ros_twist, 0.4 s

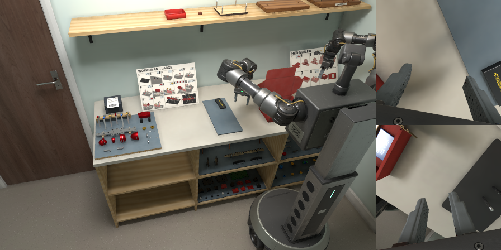R 530 -325 1048, 0 10 -100, 72 -69 -7, 30. L 554 231 918, 6 -3 -100, 65 76 1, 72. Base. Camera -801 983 2037, 72 -20 -66, -27 -96 0

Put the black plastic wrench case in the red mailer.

right_twist: {linear: {x: 0.000, y: 0.000, z: 0.000}, angular: {x: 0.00, y: 0.00, z: 0.00}}
right_gripper: {position: 0.030}
left_twist: {linear: {x: 0.102, y: 0.087, z: -0.023}, angular: {x: -0.08, y: -0.08, z: 0.61}}
left_gripper: {position: 0.064}
cmd_vel: {linear: {x: 0.000, y: 0.000}, angular: {z: 0.000}}
